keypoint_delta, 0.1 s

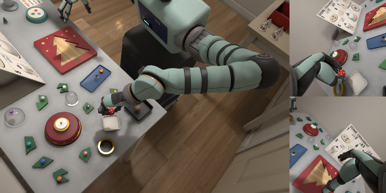R -138 527 612, 0 100 0, -76 0 -65, 81, tips 13 -10 103, 18 89 104, 3 90 105. L 12 615 295, 0 100 0, 98 0 19, 16, tips 12 -24 104, 17 -52 105, 3 -52 105. Base. Camera 725, 17 85 50, 98 -20 0

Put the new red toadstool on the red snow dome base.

R500500500 L494484502487500498516500503t501489497i500507498m500503499 B500500500
